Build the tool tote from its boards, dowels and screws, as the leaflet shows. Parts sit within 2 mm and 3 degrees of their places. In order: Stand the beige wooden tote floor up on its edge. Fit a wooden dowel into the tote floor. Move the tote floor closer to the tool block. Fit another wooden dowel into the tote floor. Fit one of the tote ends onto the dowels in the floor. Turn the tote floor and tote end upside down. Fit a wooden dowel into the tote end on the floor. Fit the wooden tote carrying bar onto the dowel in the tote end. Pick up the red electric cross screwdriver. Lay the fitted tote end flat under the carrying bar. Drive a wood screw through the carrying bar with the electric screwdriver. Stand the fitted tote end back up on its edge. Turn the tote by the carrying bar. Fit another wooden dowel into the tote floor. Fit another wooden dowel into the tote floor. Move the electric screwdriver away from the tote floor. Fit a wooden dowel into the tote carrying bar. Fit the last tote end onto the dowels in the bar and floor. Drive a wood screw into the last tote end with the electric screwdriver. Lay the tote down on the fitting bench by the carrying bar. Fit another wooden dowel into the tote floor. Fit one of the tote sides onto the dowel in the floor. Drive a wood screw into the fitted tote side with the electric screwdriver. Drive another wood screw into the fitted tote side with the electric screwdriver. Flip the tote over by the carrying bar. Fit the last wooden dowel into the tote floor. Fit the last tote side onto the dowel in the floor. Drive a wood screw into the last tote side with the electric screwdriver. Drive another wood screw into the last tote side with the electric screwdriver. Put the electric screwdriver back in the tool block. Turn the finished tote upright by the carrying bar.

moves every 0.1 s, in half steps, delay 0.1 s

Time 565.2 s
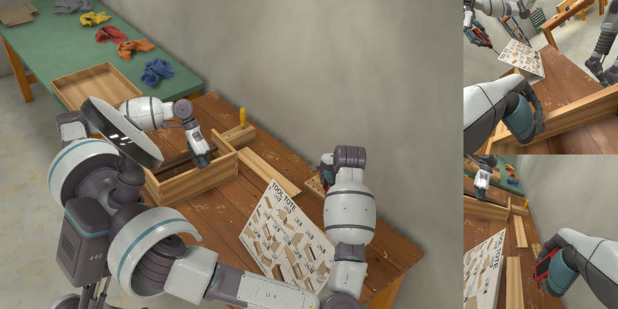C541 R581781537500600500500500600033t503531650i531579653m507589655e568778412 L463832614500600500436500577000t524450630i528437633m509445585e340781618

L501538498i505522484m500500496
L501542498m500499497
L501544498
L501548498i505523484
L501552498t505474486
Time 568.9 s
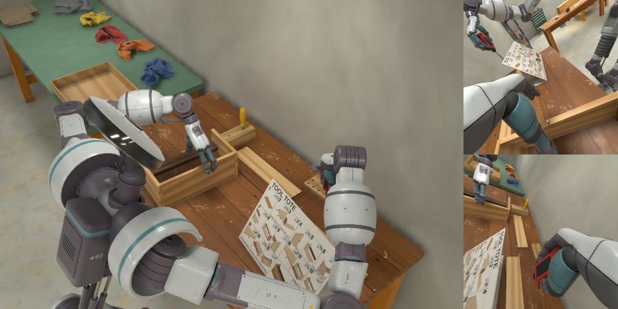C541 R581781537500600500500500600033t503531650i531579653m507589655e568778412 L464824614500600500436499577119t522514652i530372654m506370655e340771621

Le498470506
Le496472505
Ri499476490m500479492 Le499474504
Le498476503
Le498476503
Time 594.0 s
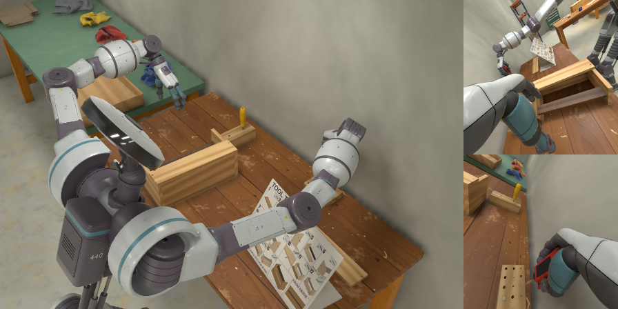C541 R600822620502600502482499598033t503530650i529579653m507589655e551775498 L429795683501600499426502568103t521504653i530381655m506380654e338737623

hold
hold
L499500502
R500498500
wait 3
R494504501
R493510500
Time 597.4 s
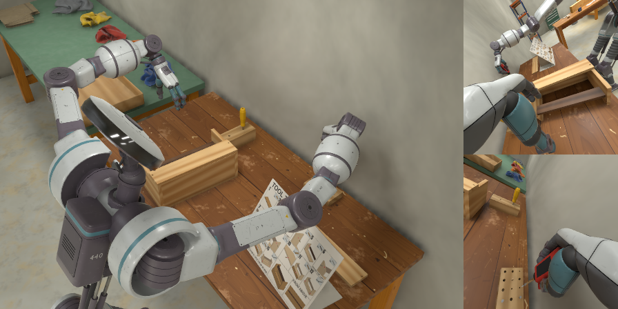C541 R599816621502600502482499598033t502530650i529579653m507589655e552773498 L429795683500600499427501568103t521504653i530381655m506380654e338736623

Re513480490
Re517472488
Re517468488
R500498497e516466489
Re513466490
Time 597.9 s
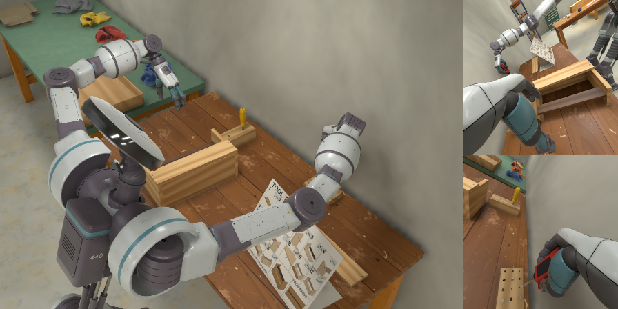C541 R599816621502600501482499598033t502531650i529579653m507589655e554768496 L429795683500600499426501568103t521504653i530381655m506380654e338737623

Re510466493
Re509466494
Re510466497
Re508464499
R501498498e507464498
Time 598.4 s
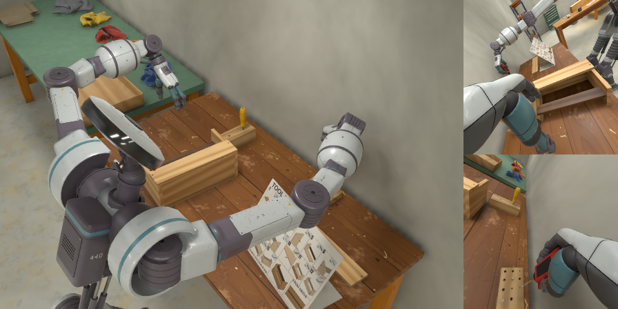C541 R599816621502600502482499598033t502530650i529579653m507589655e557760494 L429795683500600499426501568103t521504653i530381655m506380654e338736623

Re504466498
hold
hold
hold
hold
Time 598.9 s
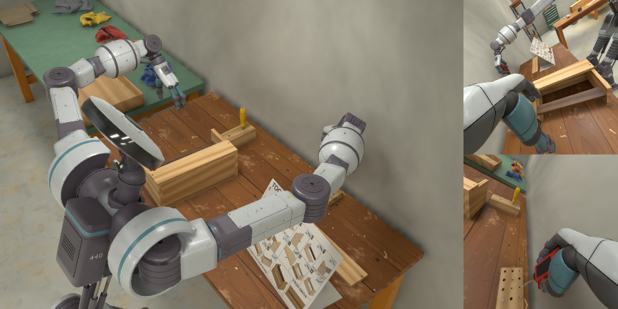C541 R599816621502600502482499598033t502531650i529579653m507589655e558754494 L429795683500600499426501568103t521504653i530381655m506380654e338737623

R500496500
R500494500
R500480500
R496462499
R469452495500498500500e517466473
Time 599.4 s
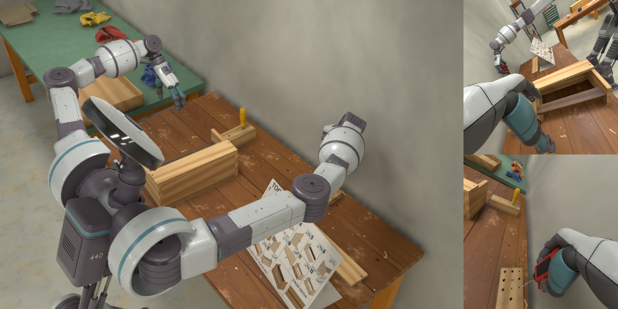C541 R599814621502600502482499598033t502531650i529579653m507589655e558753494 L429795683500600499426501568103t521504653i530381655m506380654e338737623

R436452490500494500500e527462457
R406460485500490500500e529466447 L498498499
R395468484500488500500e525472449
R388476484500488500500e521474458
R386478483499488502500e516474465
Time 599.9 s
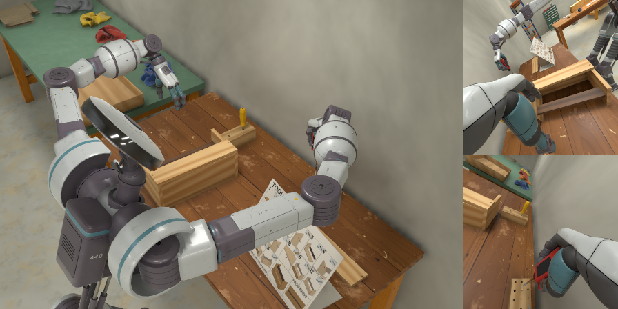C541 R580805618503600502476499597033t502531650i529579653m507589655e563745484 L429795683500600498426501568103t521504653i530381655m506380654e338736623

R385474484500488503500e511474471
R386476483500488503500e508476479
R385472484500488503500e505474484
R386476483499486502500e502476491
R388474484499486502500e500476497
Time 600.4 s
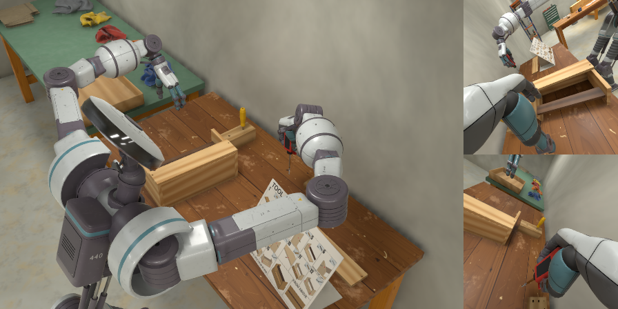C541 R551799614502600502466499594033t502530650i529579653m507589655e566738477 L429795683500600498426501568103t521504653i530381655m506380654e338736623

R386472485499484502500e496476505
R386472485499482502500e494482511
R388468487500480503500e493482512
R388468487500478503500e490482520
R388470487499476502500e489486522
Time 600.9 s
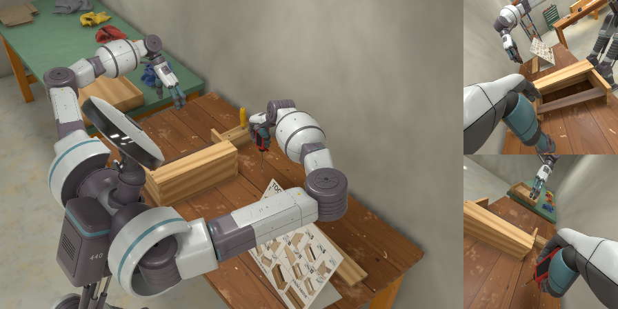C541 R522793610501600502452499588033t502531650i529579653m507589655e566732478 L429795683500600498427501568103t521504653i530381655m506380654e338737623

R388466487499476502500e486488529
R388468487499474502500e485488531
R390468488499474502500e482488534
R390466488499474502500e480488537
R388466487499476502500e477490541
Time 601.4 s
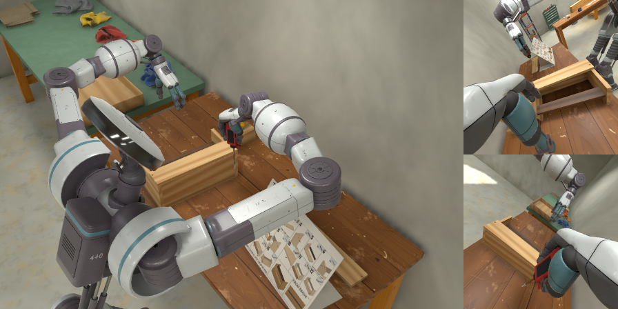C541 R491784606501600502432499573033t502531650i529579653m507589655e561728487 L429795683500600499427501568103t521504653i530381655m506380654e338736623

R388470487499476502500e474490545
R387472488500476503500e471484546
R387474488502478501500
R385476487500478500500
R385480487499480502500e462494554
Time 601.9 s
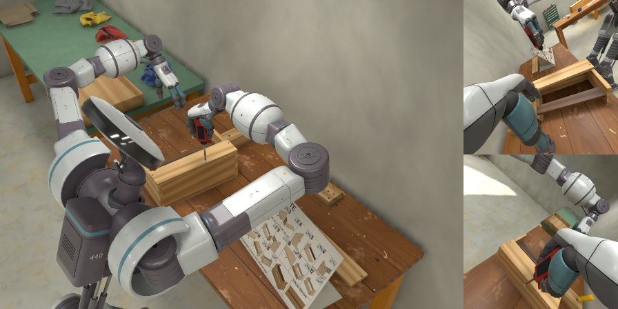C541 R465778603500600502420499560033t502531650i529579653m507589655e555725496 L429795683500600499427501568103t521504653i530381655m506380654e338736623

R387482488499480502500e456486557
R387484488502480501500e454488555
R386482490502482501500e448484556
R387486488499482502500e447494558
R394484489500484500500e448494554
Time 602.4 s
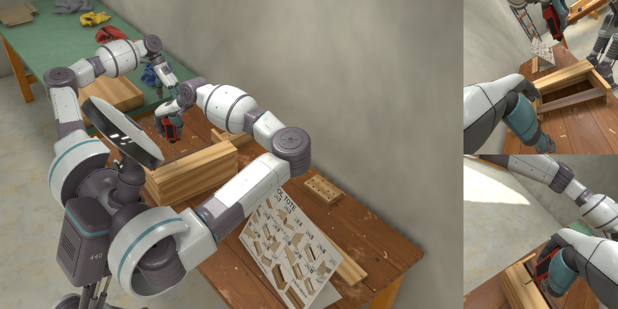C541 R435774600499600501411499545033t502530650i529579653m507589655e544722511 L429795683500600498427501568103t521504653i530381655m506380654e338736623

R406490490500484500500e449494549
R425494494502488501500e457492538
R446510495500492503500e474506525
R471526496500496503500e489518514
R488536499e496522509
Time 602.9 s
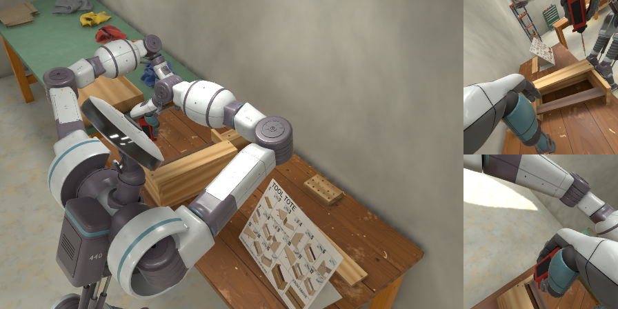C541 R415774598499600501406499535033t502531650i529579653m507589655e532721522 L429795683500600498426501568103t521504653i530381655m506380654e338737623

R498540499e502524504
R498534499e500514503
R498522499
R498508499
hold
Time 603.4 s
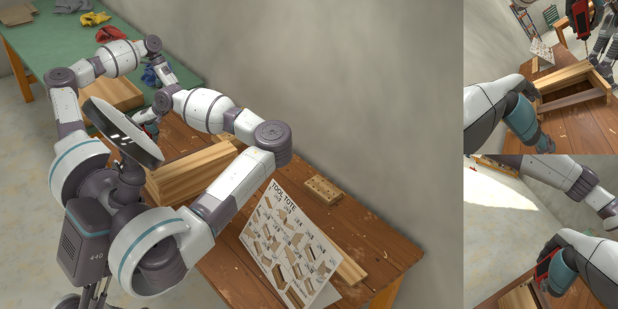C541 R415783598498600501406498535033t502530650i529579653m507589655e531725523 L429795683500600499427501568103t521504653i530381655m506380654e338737623

hold
R500504500
R497510500
R496514502
R496512502501498498500
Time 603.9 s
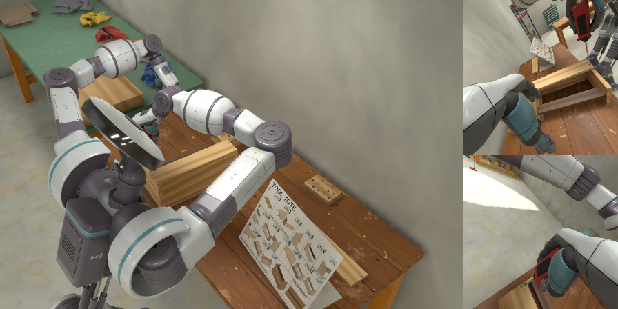C541 R414785598498600501406498535033t502530650i529579653m507589655e531727524 L429795683500600499426501568103t521504653i530381655m506380654e338737623

R497512500
R498510499
R501510498
R501510498
R500510500
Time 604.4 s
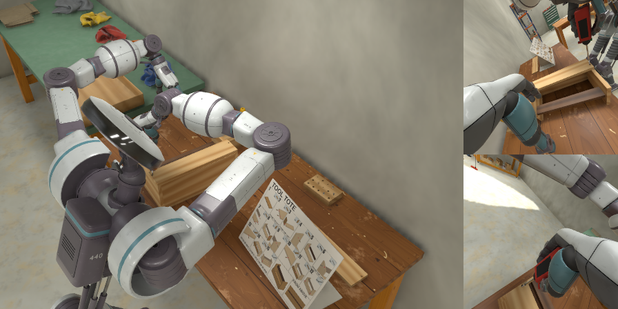C541 R414788598499600501406499534033t502530650i529579653m507589655e531728524 L429795683500600499426501568103t521504653i530381655m506380654e338737623

R500508500
R500504500
hold
hold
R500502500
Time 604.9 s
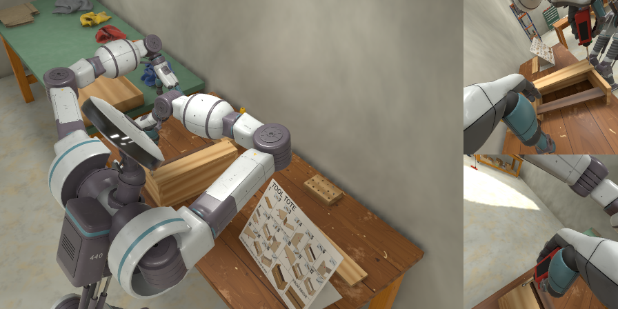C541 R414789598499600501406498534033t502530650i529579653m507589655e531729525 L429795683500600499426501568103t521504653i530381655m506380654e338737623

R500506500
R500510500e500500500
R500510500e500500500
R500508500
R498508499
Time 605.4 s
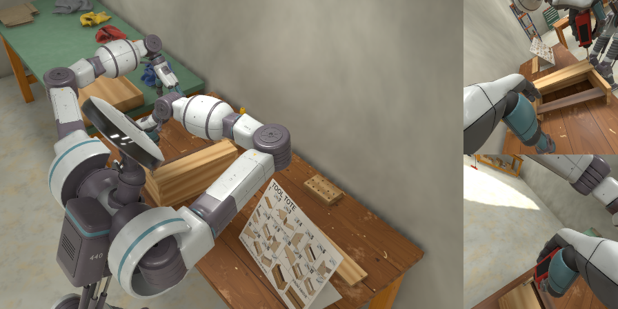C541 R414791598499600501406498534033t502531650i529579653m508589654e531730525 L429795683500600499426501568103t521504653i530381655m506380654e338737623

hold
hold
hold
hold
hold
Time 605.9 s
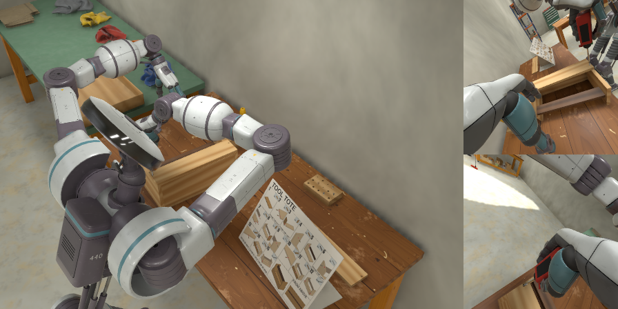C541 R414792598499600502406498534032t501531650i529579653m508589654e531730525 L429795683500600499426501568103t521504653i530381655m506380654e338737623

R503508500
R503512500
R502516501t518544486i500476490
R502516501
R502518501
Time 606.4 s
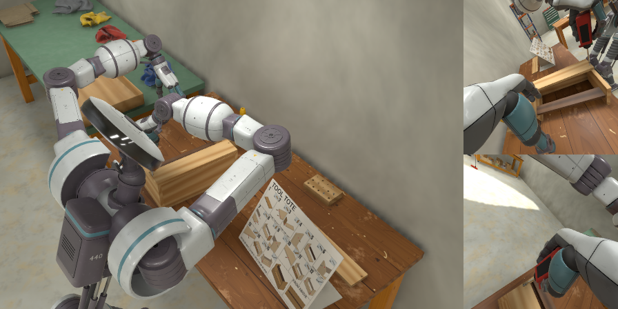C541 R414792598499600502406498534032t501531650i530578653m508589654e531730525 L429795683500600499426501568103t521504653i530381655m506380654e338737623

hold
R502518501t524547484m499480494
R502518501
R502520501
hold
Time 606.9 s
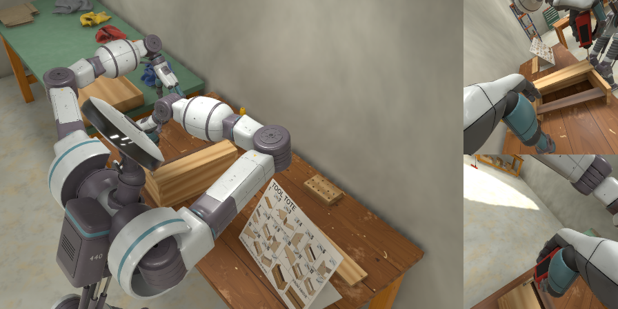C541 R414792598499600502406498534033t503530650i530579653m508589654e531731525 L429795683500600499427501568103t521504653i530381655m506380654e338737623

hold
hold
hold
hold
R500518500
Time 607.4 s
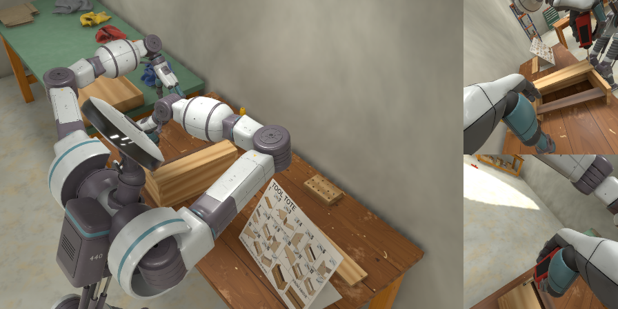C541 R414793598499600502406498533033t503530650i530579653m508589654e531731525 L429795683500600499427501568103t521504653i530381655m506380654e338737623

R500518500
R502518501
R502518501
R502518501
hold
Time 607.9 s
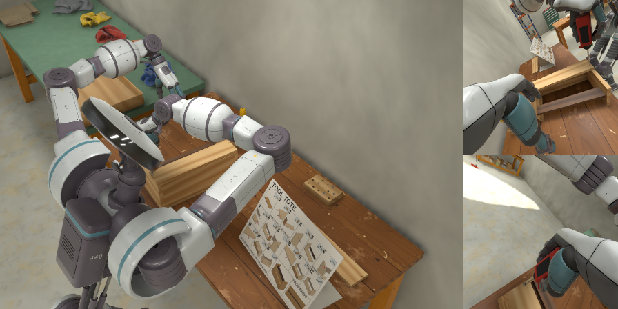C541 R414793598499600502406498533033t503530650i530579653m508589654e531731525 L429795683500600499426501568103t521504653i530381655m506380654e338737623

R502518501
hold
R500520503
hold
hold
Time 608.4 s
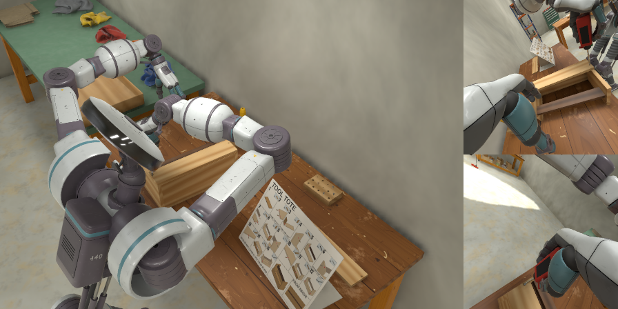C541 R414793598499600503406498533033t503530650i530578653m508589654e531731525 L429795683500600499426501568103t521504653i530381655m506380654e338737623

hold
hold
R502518501
hold
R502518501
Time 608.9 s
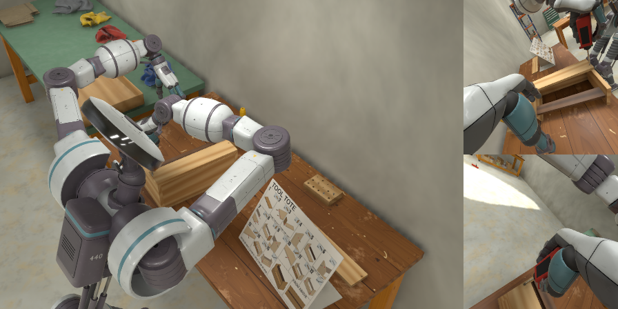C541 R414794598499600502406498533033t503530650i530578653m508589654e531731525 L429795683500600499426501568103t521504653i530381655m506380654e338737623

R500520500
hold
hold
hold
hold
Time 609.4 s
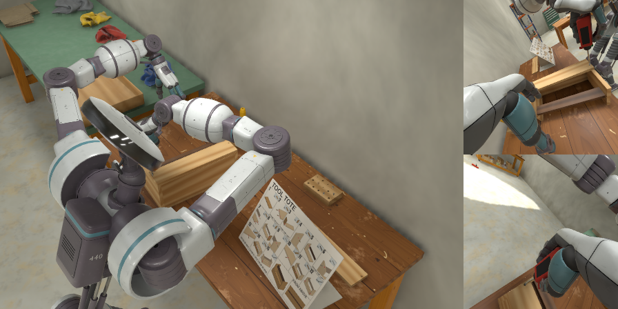C541 R414794598499600503406498533033t503530650i530578653m508589654e531732525 L429795683500600499426501568103t521504653i530381655m506380654e338737623

R502518501
R502520501
hold
hold
hold
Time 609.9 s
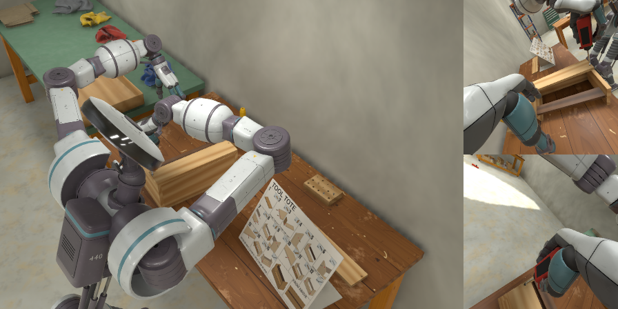C541 R414794598499600503406498533033t503530650i530578653m508589654e531732525 L429795683500600499426501568103t521504653i530381655m506380654e338737623

hold
hold
R502520501
hold
hold
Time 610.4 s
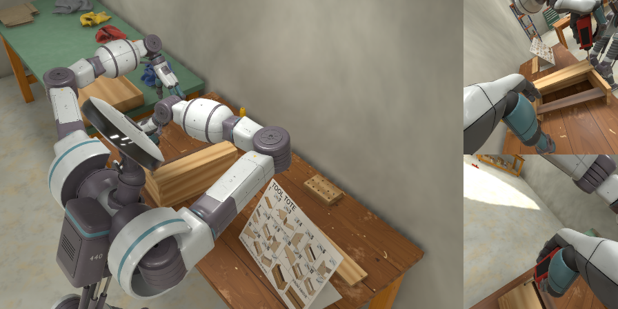C541 R414795598499600503406498533033t503530650i530578653m508589654e531732525 L429795683500600499426501568103t521504653i530381655m506380654e338737623

hold
hold
R502520501
hold
hold
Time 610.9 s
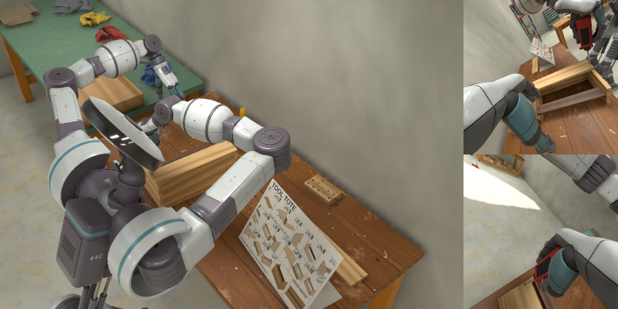C541 R414795598499600503406498533033t503530650i530578653m508589654e531732525 L429795683500600499426501568103t521504653i530381655m506380654e338737623

hold
hold
hold
R502520501
hold
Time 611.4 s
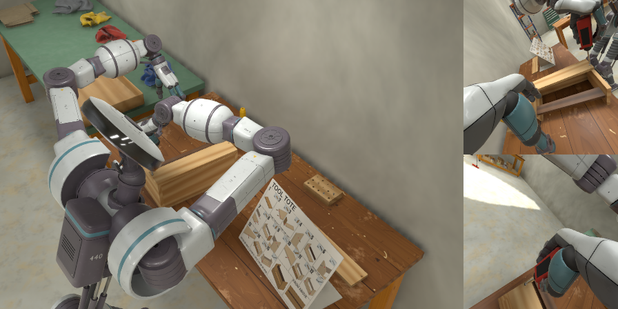C541 R414795598499600503406498533033t503530650i530578653m508589654e531732525 L429795683500600499426501568103t521504653i530381655m506380654e338737623

hold
hold
R500520503
hold
hold
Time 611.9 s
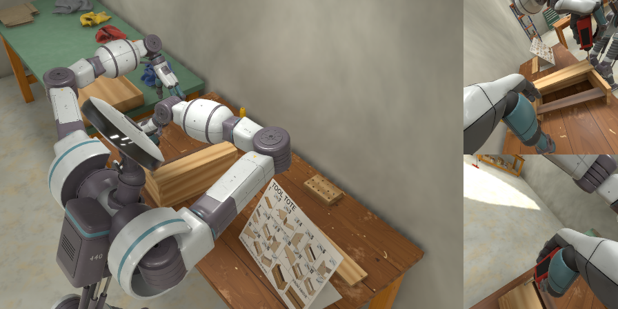C541 R414795598499600503406498533033t503530650i530578653m508589654e531732525 L429795683500600499426501568103t521504653i530381655m506380654e338737623

R503520502
hold
R502520501
hold
R502520501
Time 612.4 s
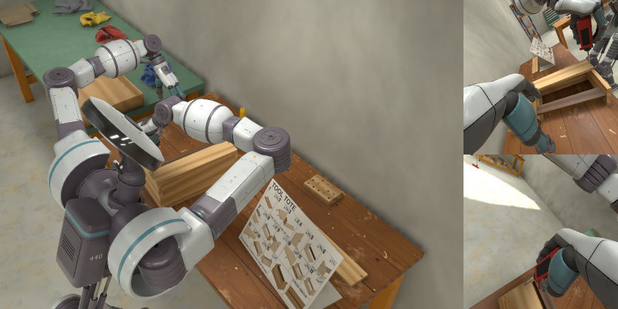C541 R414795598499600503406498533033t502530650i530578653m508589654e531733525 L429795683500600499426501568103t521504653i530381655m506380654e338737623

hold
hold
hold
R502520501
hold
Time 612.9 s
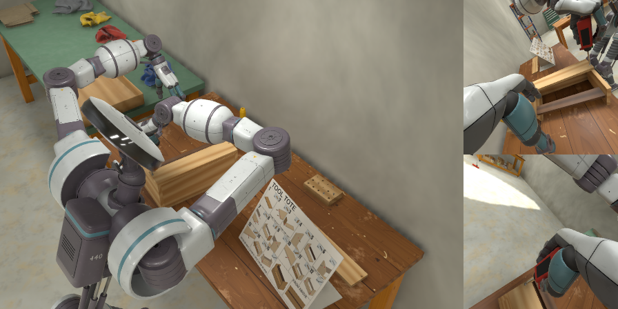C541 R414795598499600503405498533033t502530650i530578653m508589654e531733525 L429795683500600499426501568103t521504653i530381655m506380654e338737623

hold
hold
R503520502
hold
hold
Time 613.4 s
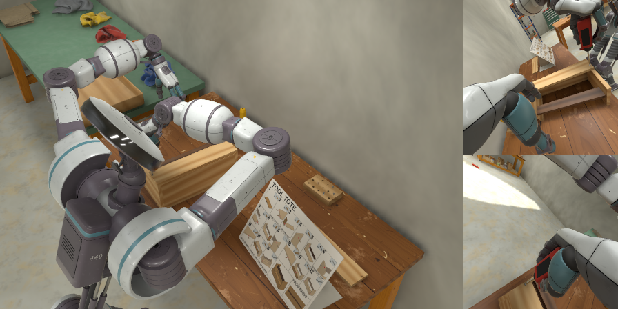C541 R414796598499600503405498533033t502530650i530578653m508589654e531733525 L429795683500600499426501568103t521504653i530381655m506380654e338737623

R502520501
hold
hold
hold
hold
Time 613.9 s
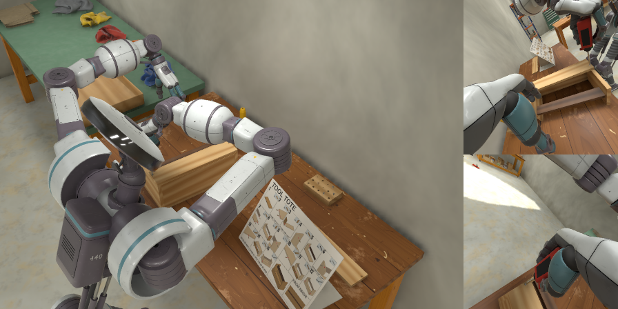C541 R414796598499600503405498533032t502530650i530578653m508589654e531733525 L429795683500600499426501568103t521504653i530381655m506380654e338737623

hold
R502520501
hold
hold
hold
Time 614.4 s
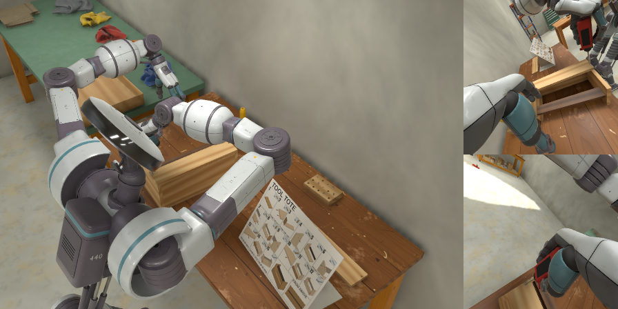C541 R414796598499600503405498533032t502530650i530578653m508589654e531733525 L429795683500600499426501568103t521504653i530381655m506380654e338737623

hold
R502520504
hold
R502520501
hold
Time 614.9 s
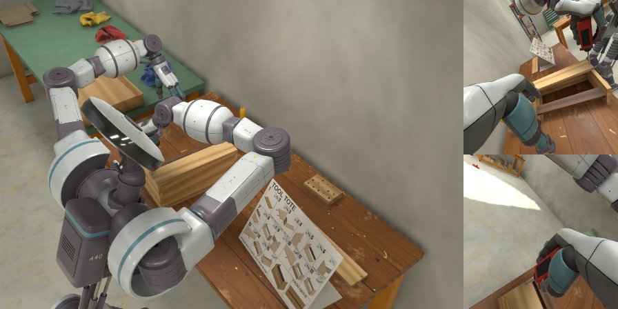C541 R414796598499600503405498533032t502531650i530578653m508589654e531733525 L429795683500600499426501568103t521504653i530381655m506380654e338737623

hold
hold
hold
hold
hold
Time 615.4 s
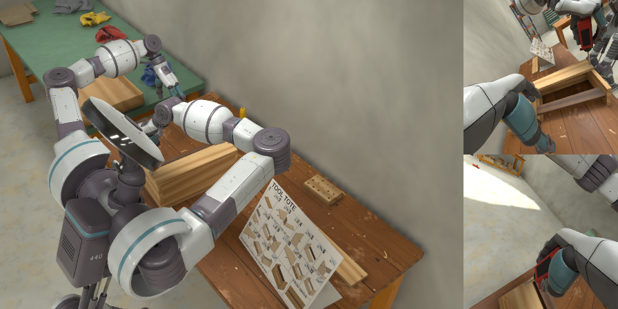C541 R414796598499600503405498532032t502531650i530578653m508589654e531733525 L429795683500600499426501568103t521504653i530381655m506380654e338737623

R503520502
hold
hold
hold
hold
hold
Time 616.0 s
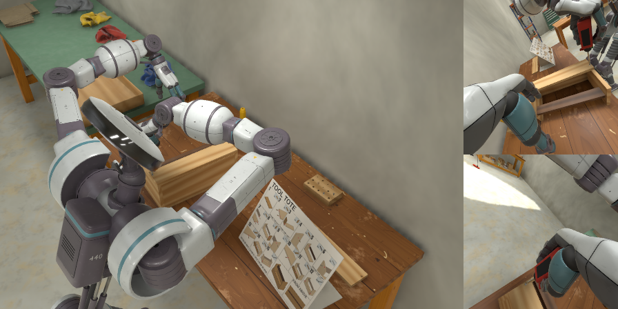C541 R414796598499600503405498532032t501531650i530578653m508589654e531733525 L429795683500600499426501568103t521504653i530381655m506380654e338737623

R502522501
hold
hold
hold
hold
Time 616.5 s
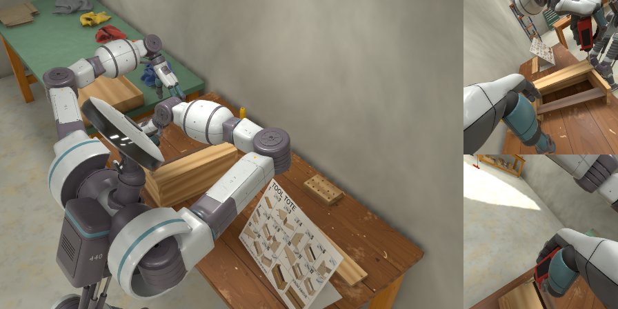C541 R414796598499600503405498532032t500531649i530578652m508589654e531733525 L429795683500600499426501568103t521504653i530381655m506380654e338737623

hold
R503520502
hold
hold
hold
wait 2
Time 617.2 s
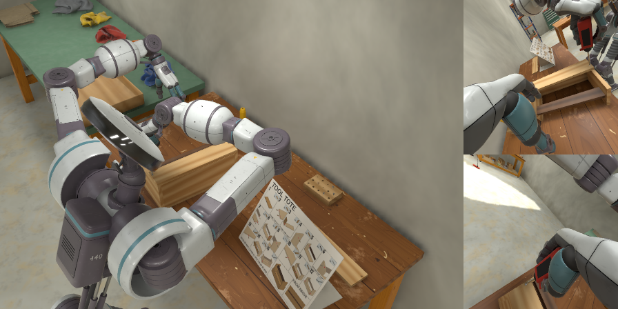C541 R414796598499600503405498532032t500531649i530577652m508589654e531733525 L429795683500600499426501568103t521504653i530381655m506380654e338737623

hold
hold
hold
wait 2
R503504502
R503488502
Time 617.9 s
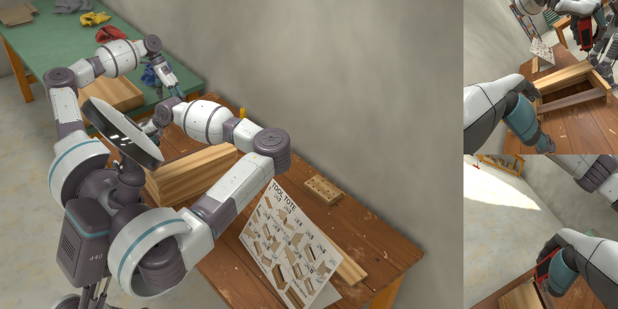C541 R414796598499600503405498532032t500531649i530577652m509589654e531734525 L429795683500600499426501568103t521504653i530381655m506380654e338737623

R500472503
R499460502t518547483i499474490m499482494
R498454499e501476496
R501458498t512548481i499473489e501476496
R500472500e500482497
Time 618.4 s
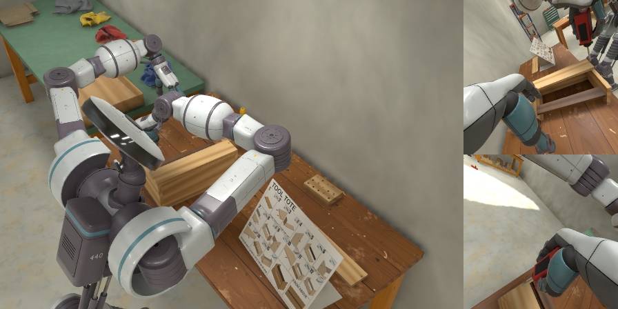C541 R414789598499600501406498534034t510529652i530581654m507587655e531730525 L429795683500600499426501568103t521504653i530381655m506380654e338737623

Rt511548482e497492500
hold
R500500500t511547482
hold
hold
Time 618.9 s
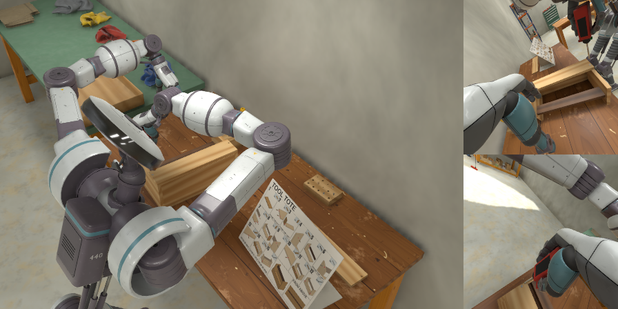C541 R414786598499600501406499534034t507530651i531580653m507588655e531728524 L429795683500600499426501568103t521504653i530381655m506380654e338736623

R501478498t512546483
R507460500500502500500
R536450502500506500500
R569456501500508500500t512545483e539480461
R596462501500510500500e555488446
